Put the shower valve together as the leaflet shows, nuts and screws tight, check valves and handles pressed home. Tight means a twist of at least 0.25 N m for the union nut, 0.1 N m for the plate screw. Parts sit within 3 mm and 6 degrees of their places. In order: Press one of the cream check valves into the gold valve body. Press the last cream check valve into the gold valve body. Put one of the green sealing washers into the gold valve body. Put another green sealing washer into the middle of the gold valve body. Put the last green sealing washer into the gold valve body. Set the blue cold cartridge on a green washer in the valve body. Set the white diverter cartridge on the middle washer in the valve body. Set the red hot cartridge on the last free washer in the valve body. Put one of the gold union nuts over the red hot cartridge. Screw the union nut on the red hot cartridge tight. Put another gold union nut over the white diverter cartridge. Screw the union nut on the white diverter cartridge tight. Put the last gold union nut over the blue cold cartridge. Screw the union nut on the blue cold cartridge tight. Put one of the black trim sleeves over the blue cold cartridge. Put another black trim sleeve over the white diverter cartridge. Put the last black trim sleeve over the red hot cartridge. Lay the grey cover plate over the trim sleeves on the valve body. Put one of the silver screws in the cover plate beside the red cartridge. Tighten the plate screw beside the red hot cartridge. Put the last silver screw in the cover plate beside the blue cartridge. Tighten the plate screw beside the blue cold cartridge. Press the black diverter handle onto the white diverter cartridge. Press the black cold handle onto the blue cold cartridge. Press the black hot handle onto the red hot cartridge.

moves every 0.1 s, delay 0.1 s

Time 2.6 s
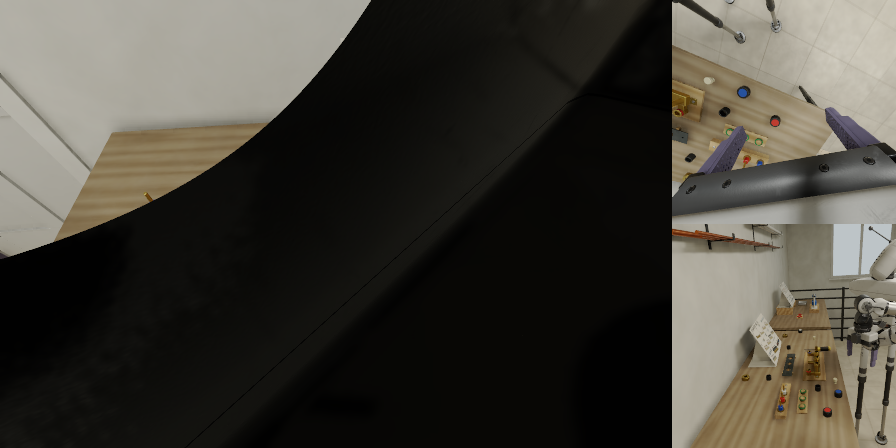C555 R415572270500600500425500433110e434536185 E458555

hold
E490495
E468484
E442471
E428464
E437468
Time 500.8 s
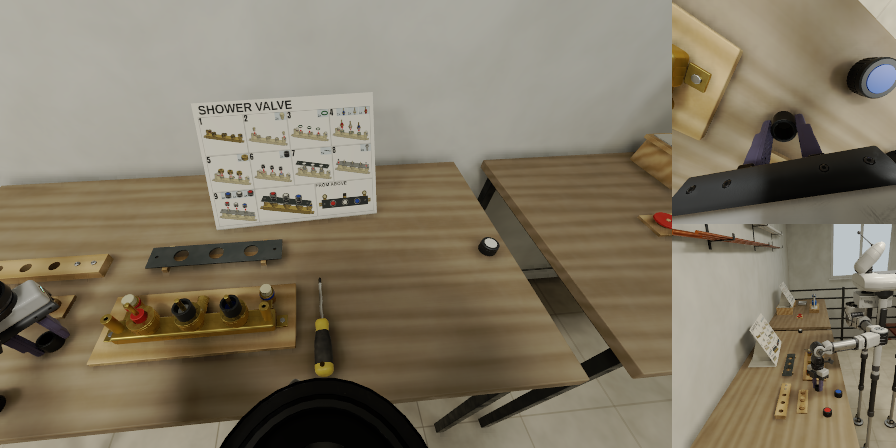C547 R367638304500600500438500421031e411577225 E494547

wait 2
R500491500500500500504
R500481500
R500467499
R500459499
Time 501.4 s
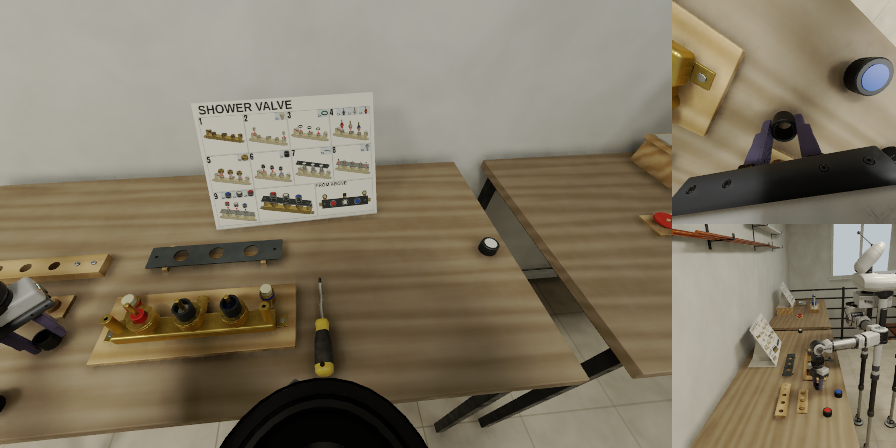C547 R367634304500600500438500421030e411576225 E494547

R499452500
R500450501
R505449501
R512453501500501500500
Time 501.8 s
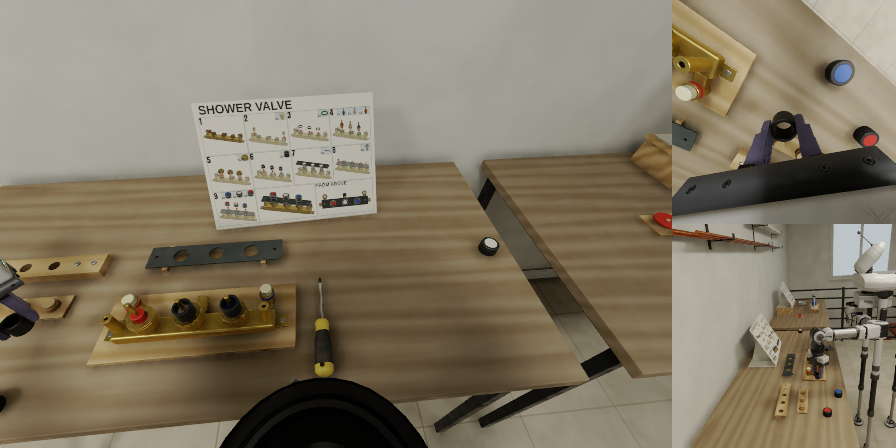C547 R367616304500600500438500421030e412566226 E494547

R526466502500506500500
R539481504500511500500
R549492505500513499500
R551497504500513499500
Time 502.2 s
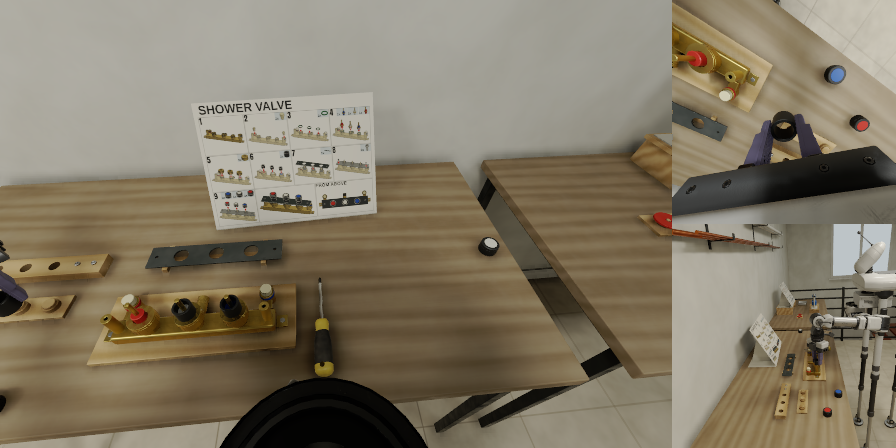C547 R377602305499600500432500426030e413559224 E494547

R552499504500513499500
R552499504500513499500
R552499505500513499500
R550501505500512499500
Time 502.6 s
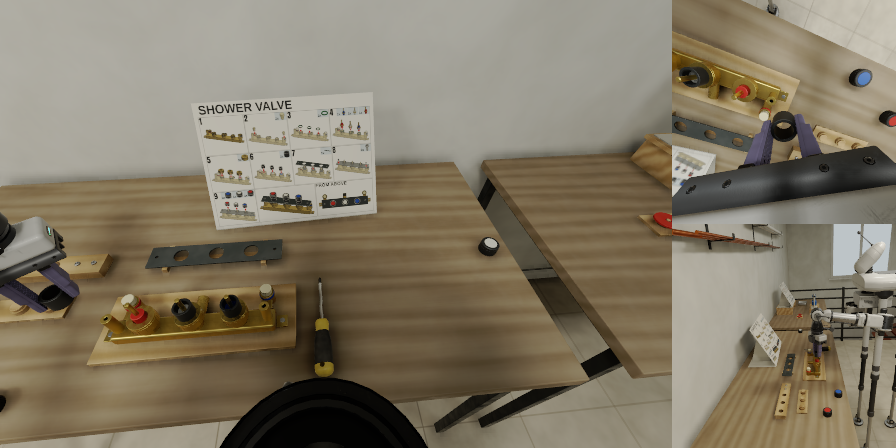C547 R395601306499600500422500438030e415558219 E494547

R539512504500509499500
R527523503500506499500
R513528502
R505524501500502500500
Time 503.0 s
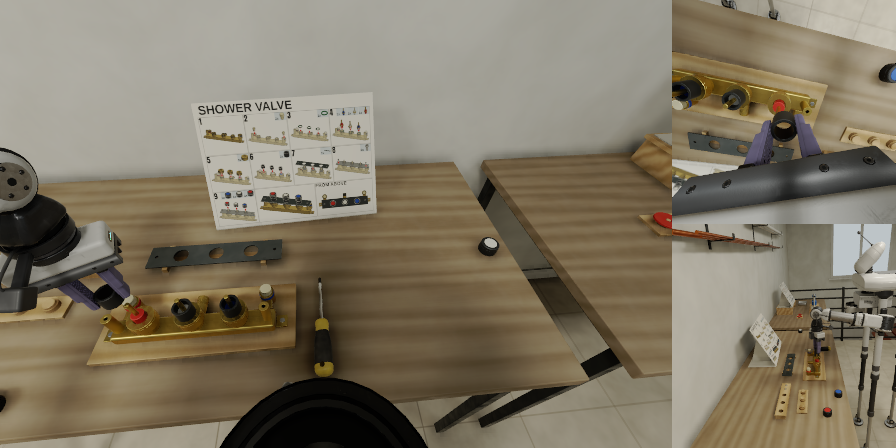C547 R413605308500600500413500451030e415560219 E494547

R500516500
R500509499
hold
R500501500
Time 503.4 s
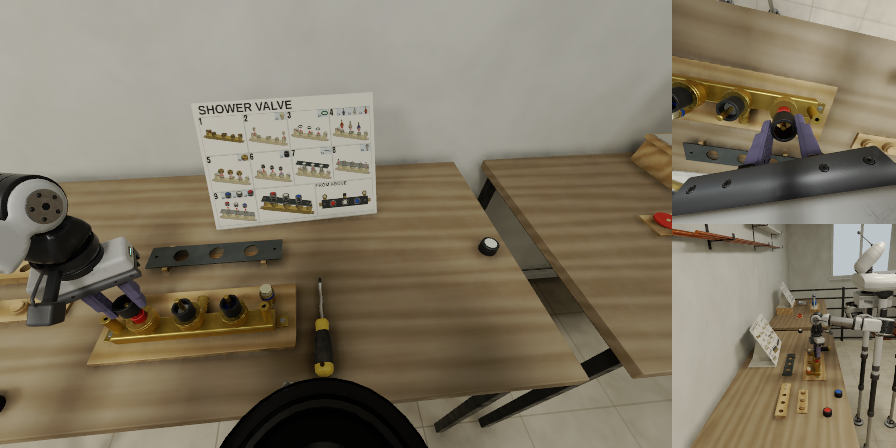C547 R415612308500600500412500452030e414564219 E494547

hold
hold
R500501500
R500503501
R500504501
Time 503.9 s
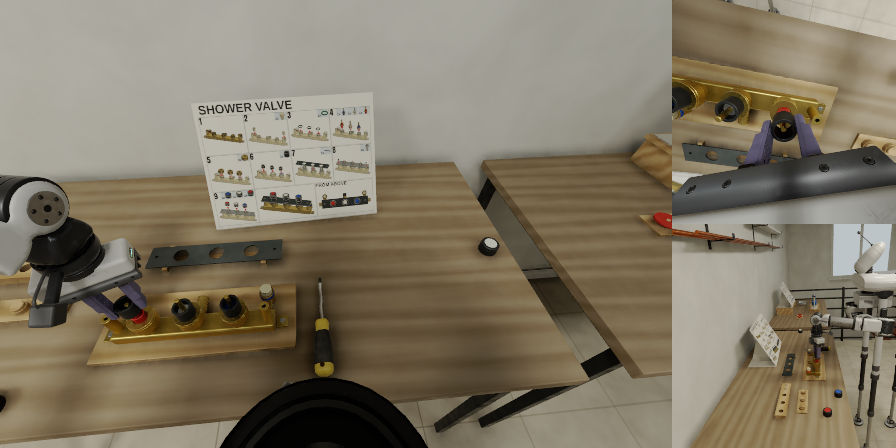C547 R414612308500600500412500452030e414564219 E494547

R500505501
R500505500
R500505500
R500505500
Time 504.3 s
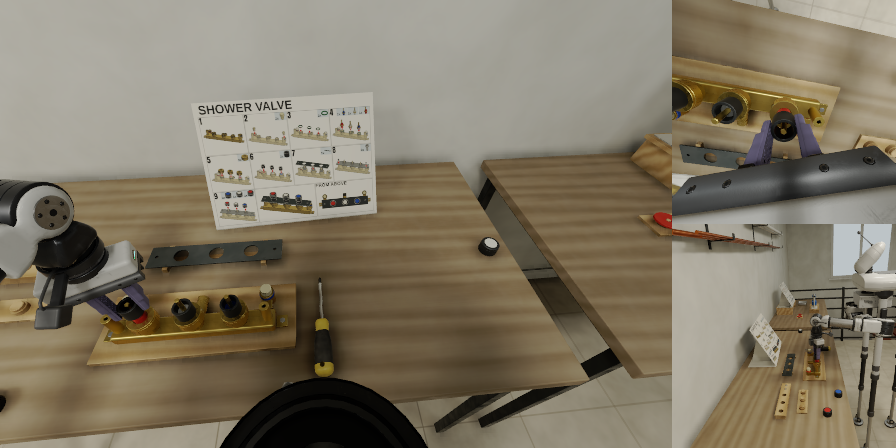C547 R415614309500600500412500452030e414565219 E494547

R500505500
R500504500
R500504500
R500504500
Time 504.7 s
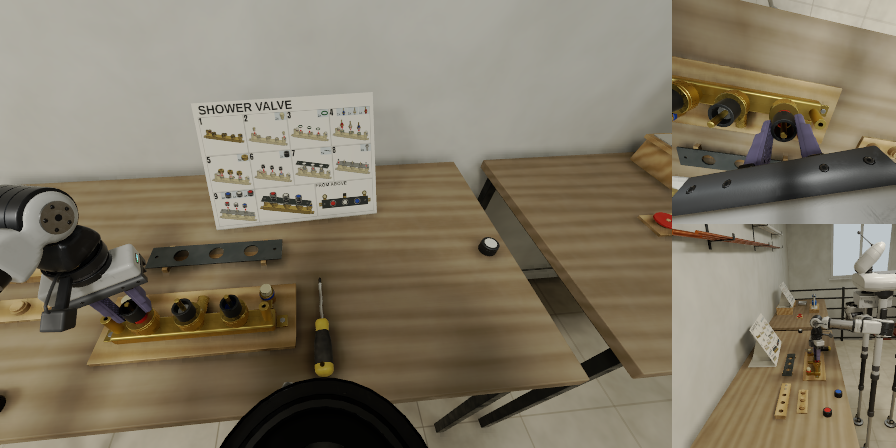C547 R415616309500600500412500452030e414566219 E494547

R500505500
R500505501
R500505501
R500504501
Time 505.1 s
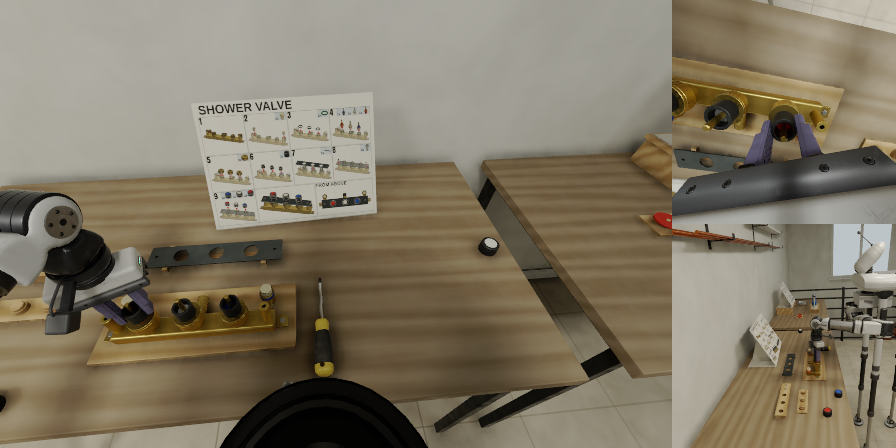C547 R415618309500600500412500452030e414567219 E494547

R499504500
R500504500
R500500500
hold
hold
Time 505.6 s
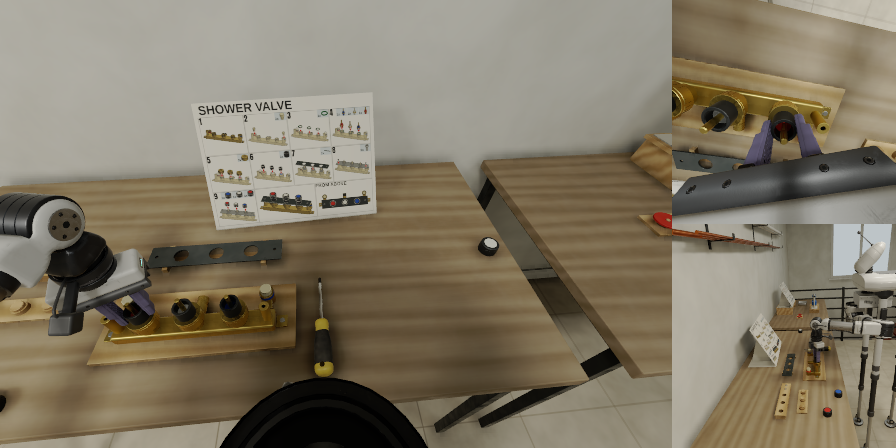C547 R414619309500600500412500452030e414568219 E494547

hold
hold
hold
R500500500500500500517
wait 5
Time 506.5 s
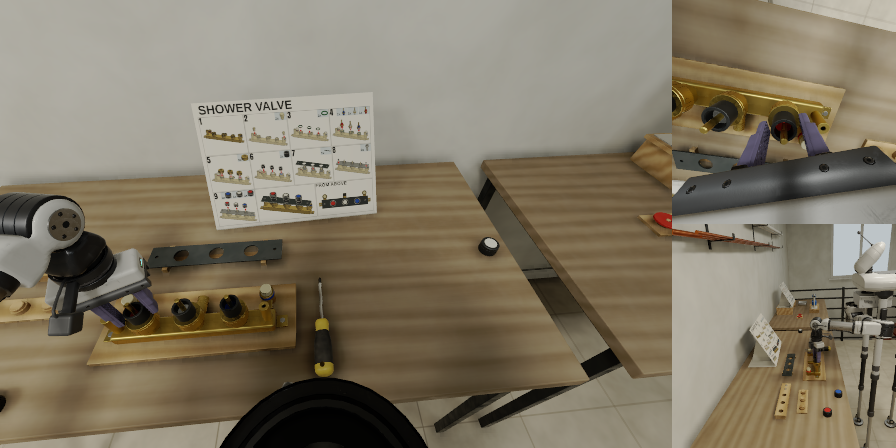C547 R415619309500600500412500452047e414568219 E494547

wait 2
R499491500500497500500
R499480500500493500500
R500468501500489500500
R501463503500486500503
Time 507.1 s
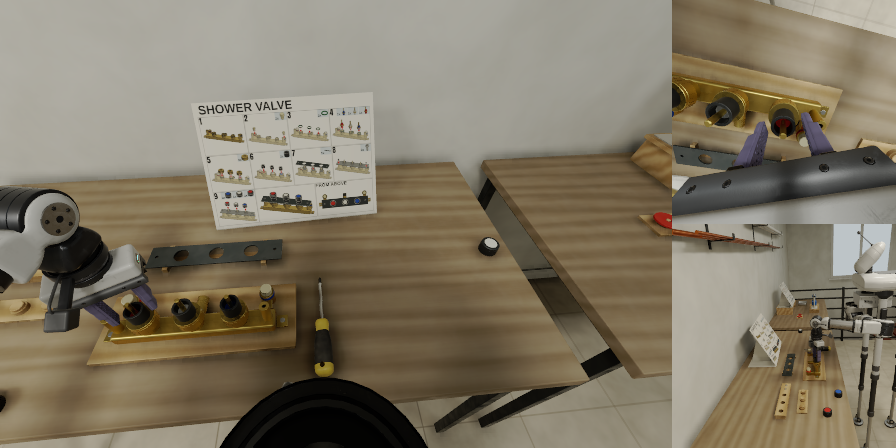C547 R414616309500600500414500449047e414566219 E494547

R504469510500483500500
R506481517500482500507
R509495524500482500500
R510503527500482500504
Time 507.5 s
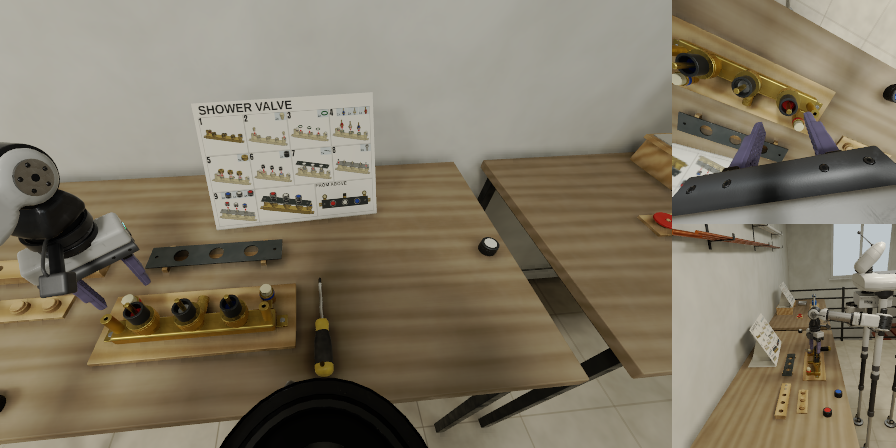C547 R415604311500600500426500433055e414558223 E494547

R511507530500482500500
R511507530500482500504
R510508530500481500500
R510508530501481500503
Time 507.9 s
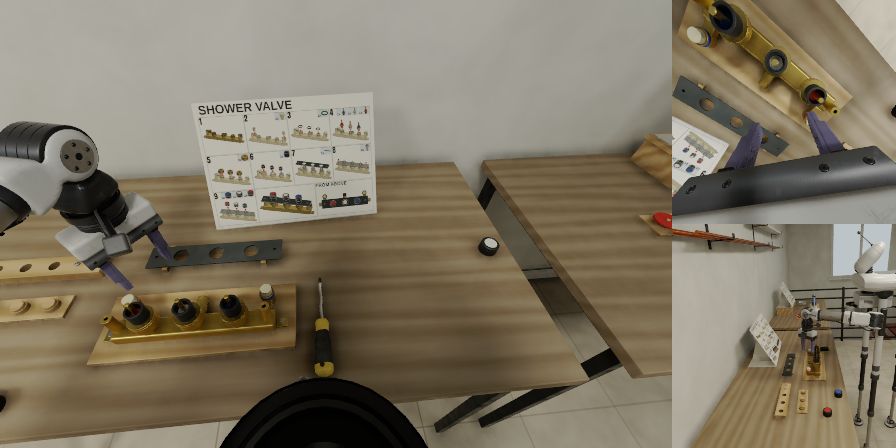C547 R420605324500600500447500415062e412555234 E494547

R511507530501482500500
R511507530500482500504
R511507530500482500500
R511508530500482500504
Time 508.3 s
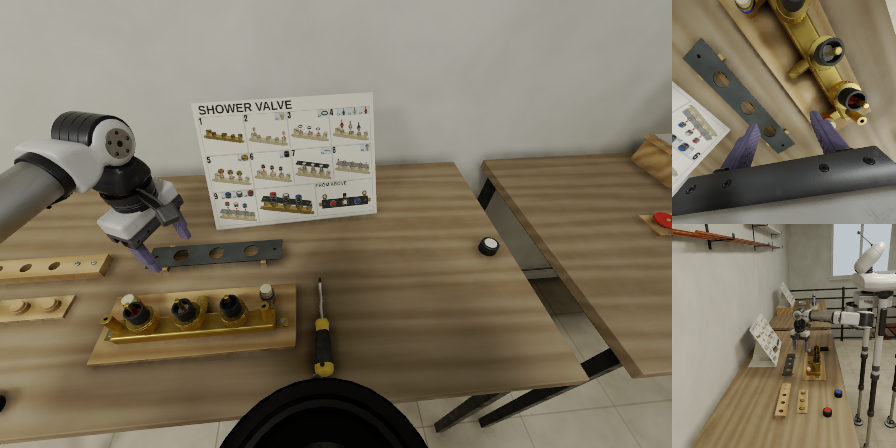C547 R424608336500600500471500404069e411554247 E494547

R511507529501482500500
R510509528501482500500
R509514526501484500500
R508521523500487500500
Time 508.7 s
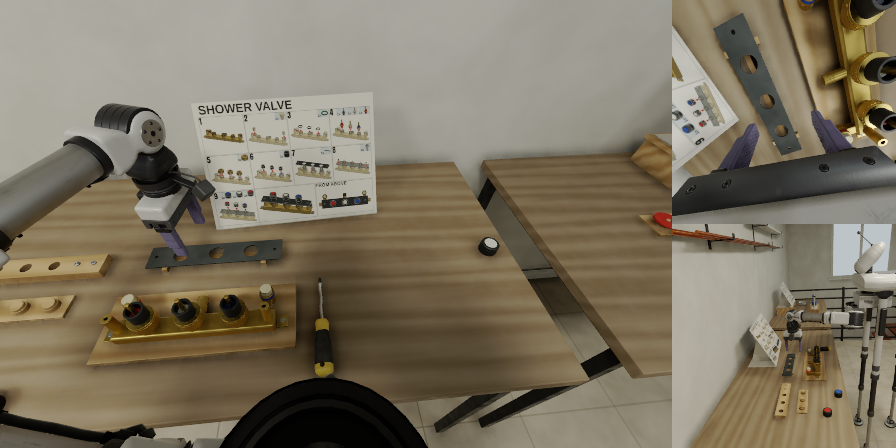C547 R428612348500600500496500400073e412553259 E494547

R505530516500492500500
R502536508500497500505
R499534503
R499527502
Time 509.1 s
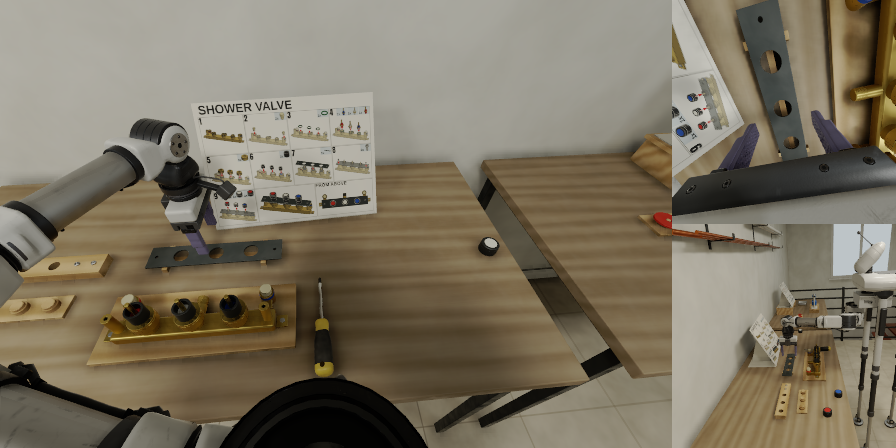C547 R431621355500600500509500400073e412558266 E494547

R500517501
R500509500
R500503500
hold
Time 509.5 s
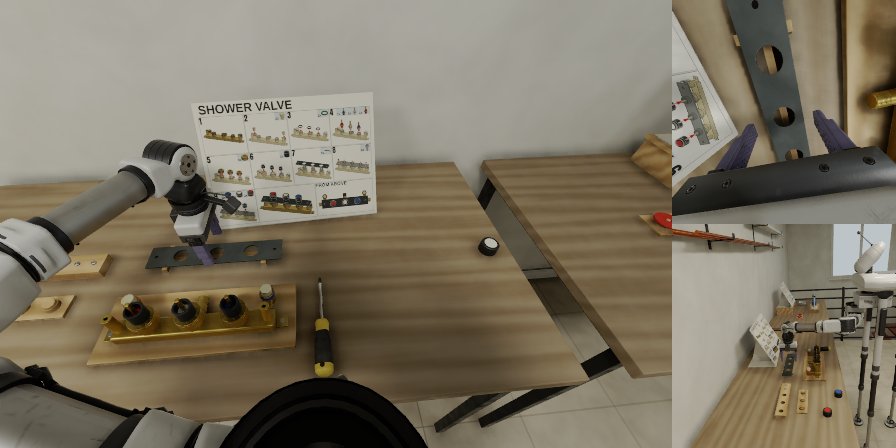C547 R430631355500600500509500400078e411562267 E494547

hold
R500500500500500500503
hold
hold
hold
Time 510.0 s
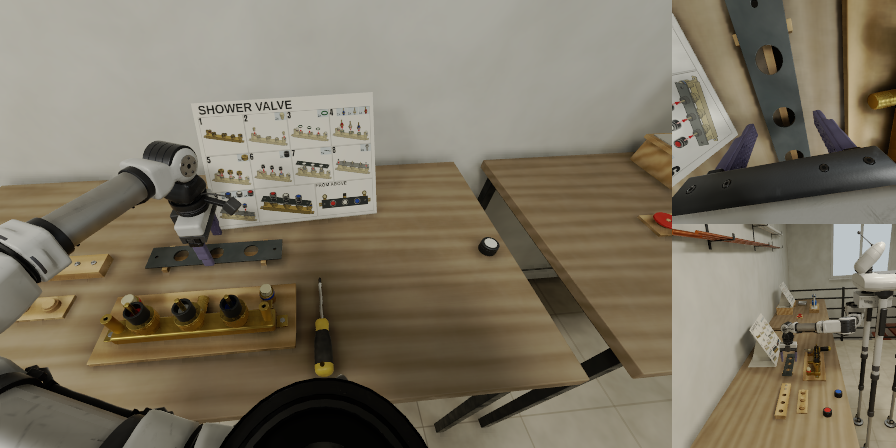C547 R430631355500600500509500400078e411562267 E494547

R500500500500500500494
hold
hold
R500503500500500500497
R500506500500500500497
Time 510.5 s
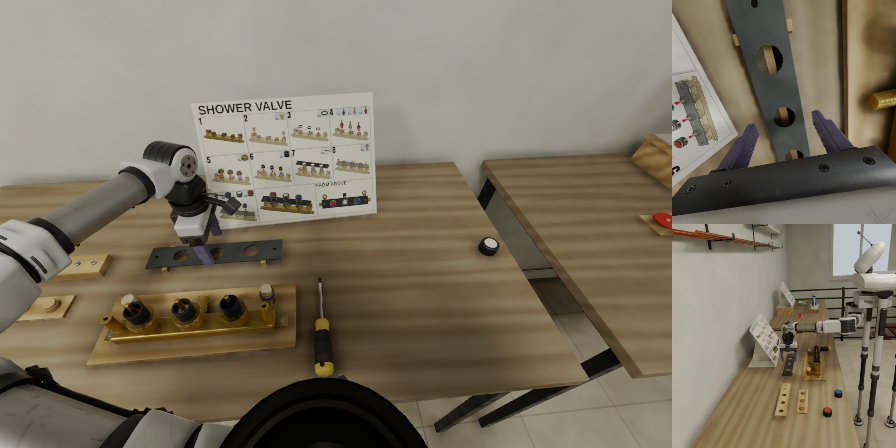C547 R430631355500600500509500400075e411562267 E494547

R500510500
R500512500
R500512500
R500510500
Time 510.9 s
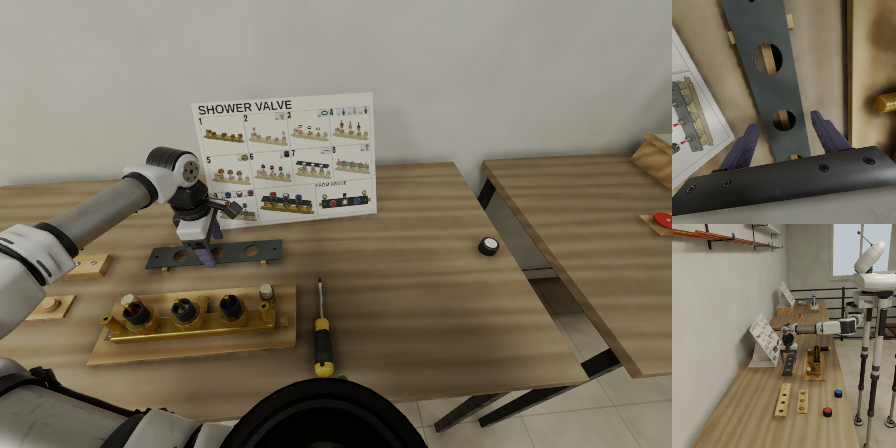C547 R430635355500600500509500400072e411564268 E494547

R500506500
R500504500500500500503
hold
hold
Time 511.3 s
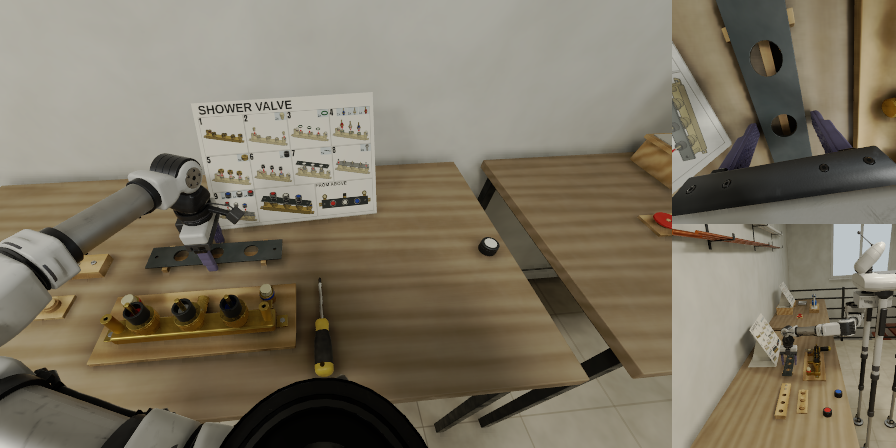C547 R430637355500600500509500400072e411565268 E494547

R500500500500500500472
hold
hold
hold
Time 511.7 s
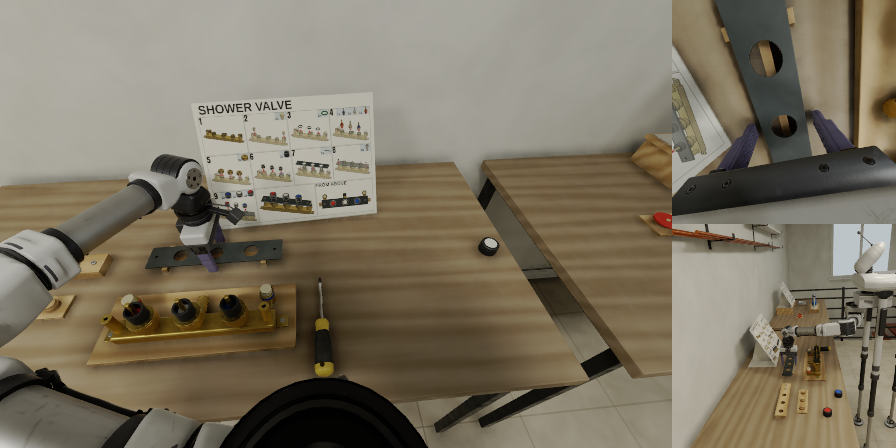C547 R430638355500600500509500400075e411565268 E494547

hold
hold
hold
hold
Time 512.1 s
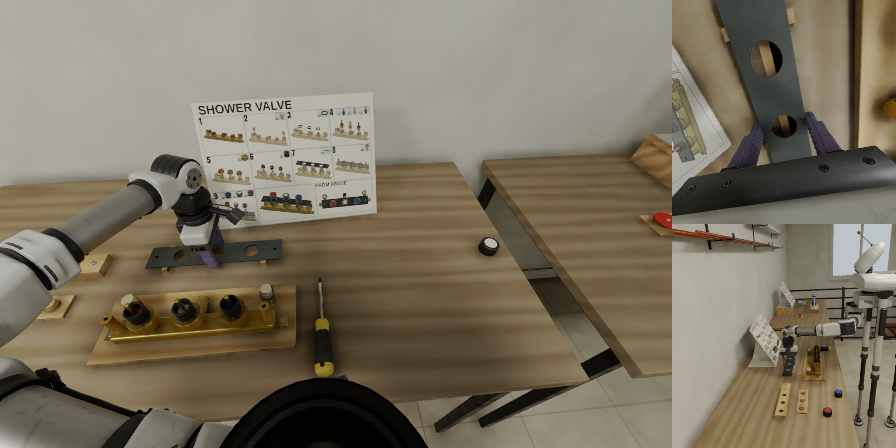C547 R430638355500600500509500400057e411565268 E494547

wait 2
R500494500
R500488500
R500479500
R500472500
R500465500
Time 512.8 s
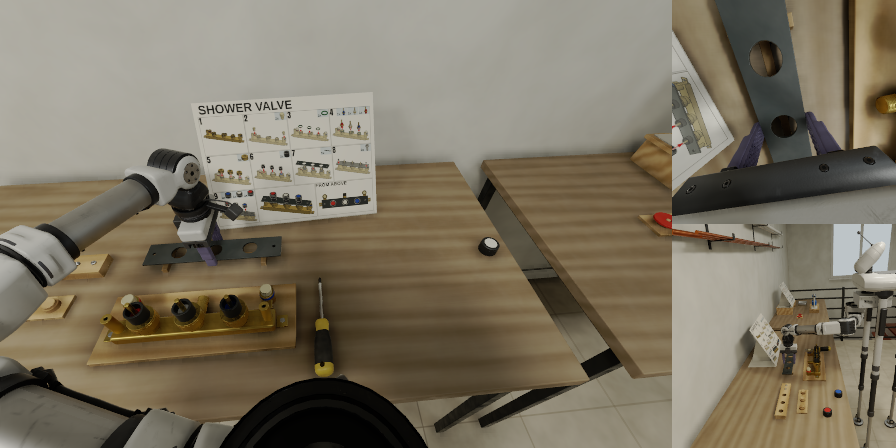C547 R430635355500600500509500400057e411563267 E494547

R500461500
R500458500
R501457499
R501459495
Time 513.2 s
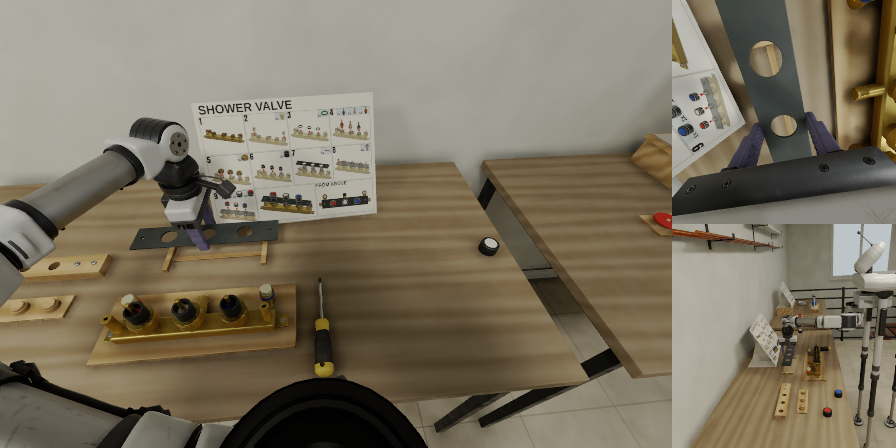C547 R430619355500600500509500400057e412556266 E494547

R501463489
R502474477
R503486467
R504495460
